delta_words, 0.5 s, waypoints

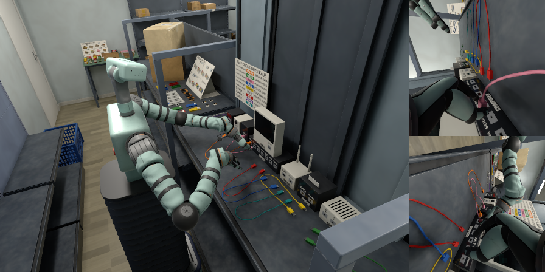R 116 765 934, 69 72 8, -12 0 99, 14, tips 13 21 104, 13 58 106, 6 36 62. L 195 809 1134, 66 71 26, -36 0 93, 6, tips 14 -26 104, 13 -50 106, 5 -38 53. Base. Camera 882, -4 53 85, 100 7 0

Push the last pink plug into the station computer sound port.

R right 0 open 1t500500500i500500500m500500499 L right 18 down 27 away 3 tipaway 1 cw 2 tipleft 2 close 6t500491498i501509497m500500500 B500500500
